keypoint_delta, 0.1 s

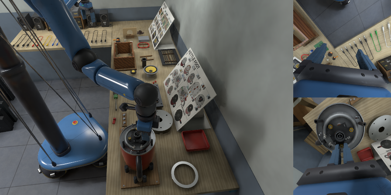R -1 619 410, 1 100 0, 20 0 98, 13. L -447 570 1438, 0 100 0, -80 0 60, 94. Base. Camera 841, 0 70 71, 100 0 0

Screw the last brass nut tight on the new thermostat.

R501502503516501501485501499 B500500500
